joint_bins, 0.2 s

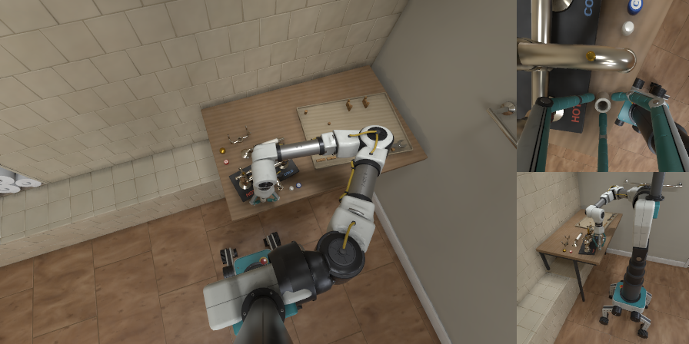R joints 81 49 -96 127 -106 83 88, 338 -123 793, 0 0 -100, -99 14 0, 36, tips 0 -24 199, 21 12 200, -20 12 199. Torso joints 315. Base. Camera 85 -24 1814, 34 -10 -93, -30 -95 0

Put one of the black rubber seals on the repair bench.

128 128 128 128 128 128 128 56 128 128 128 128 128 128 127 128 128 128 128 128 128
